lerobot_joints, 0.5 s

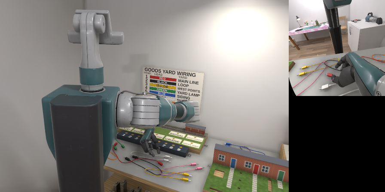R joints 71 37 -98 74 115 -111 -81, 387 -218 54, -49 -51 -71, -72 69 0, 13, tips 14 27 124, 15 66 125, 6 44 74, -10 40 66, -21 39 60. Torso joints 728. Camera -616 -199 675, 95 4 -30, 5 -100 2
{"j1.pos": 70.7, "j2.pos": 37.2, "j3.pos": -98.2, "j4.pos": 74.1, "j5.pos": 115.0, "j6.pos": -110.6, "j7.pos": -81.1, "grip.pos": 14, "thumb_x.pos": 14.3, "thumb_y.pos": 26.8, "thumb_z.pos": 124.2, "index_x.pos": 15.5, "index_y.pos": 66.2, "index_z.pos": 125.2, "middle_x.pos": 6.4, "middle_y.pos": 43.6, "middle_z.pos": 74.4, "ring_x.pos": -9.8, "ring_y.pos": 40.2, "ring_z.pos": 66.0, "little_x.pos": -21.2, "little_y.pos": 38.8, "little_z.pos": 59.5, "t1.pos": 727.6}

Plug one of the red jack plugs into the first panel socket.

{"j1.pos": 69.1, "j2.pos": 39.6, "j3.pos": -102.8, "j4.pos": 73.4, "j5.pos": 114.9, "j6.pos": -105.0, "j7.pos": -84.3, "grip.pos": 13, "thumb_x.pos": 13.6, "thumb_y.pos": 26.4, "thumb_z.pos": 124.3, "index_x.pos": 15.8, "index_y.pos": 66.3, "index_z.pos": 125.9, "middle_x.pos": 6.3, "middle_y.pos": 43.4, "middle_z.pos": 73.7, "ring_x.pos": -9.8, "ring_y.pos": 40.3, "ring_z.pos": 66.2, "little_x.pos": -21.0, "little_y.pos": 39.0, "little_z.pos": 58.7, "t1.pos": 729.2}
